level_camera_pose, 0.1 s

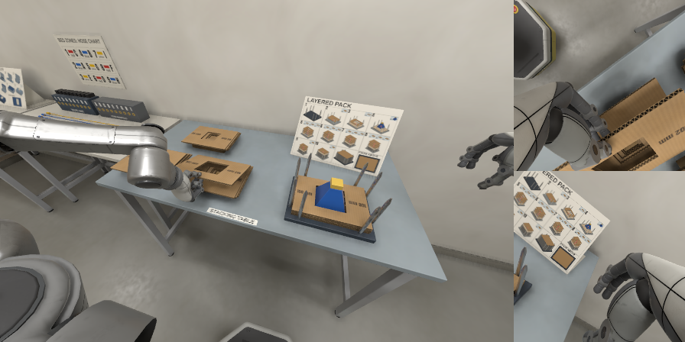R 550 290 319, 1 100 8, 33 -8 94, 56, tips 13 15 134, 26 87 135, 7 87 135, -11 43 71. L -208 423 437, 27 36 89, 10 -93 34, 2, tips 16 -37 134, 25 -55 135, 6 -55 133, -11 -45 62. Base. Head 14 41. Camera 553, 0 66 75, 100 0 0
R637572330501600508533492594056t500500500i500500500m500500500r500500500 L448606359527536589510407534002t500500500i500500500m500500500r500500500 B500500500 E500500

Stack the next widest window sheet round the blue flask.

Rm500499500 L451594361528526592507403525000t502478492i498509496m500506498r500500499 E499500
